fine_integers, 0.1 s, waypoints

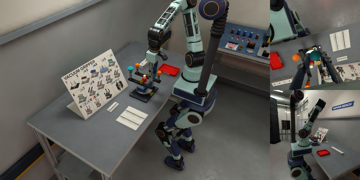R 204 266 1065, 0 0 -100, 0 100 0, 39. Base. Camera -275 1211 1857, 41 -63 -65, -84 -54 0
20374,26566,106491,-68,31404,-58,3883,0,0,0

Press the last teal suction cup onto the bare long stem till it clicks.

20229,26587,106107,-28,31401,41,3010,0,-2,0
